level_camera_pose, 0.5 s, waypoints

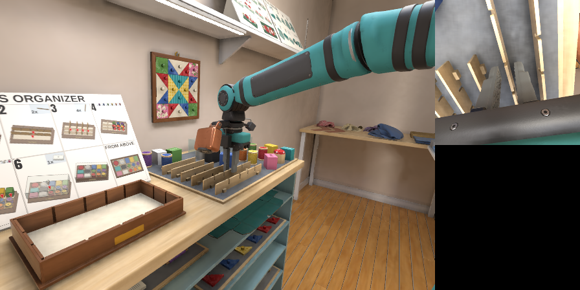R 52 240 720, 0 100 0, 79 0 -62, 20. Camera 1136, 1 22 97, 100 -4 0
R513560430500600500579500438020

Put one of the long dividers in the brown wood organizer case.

R513564430500600500579500438022
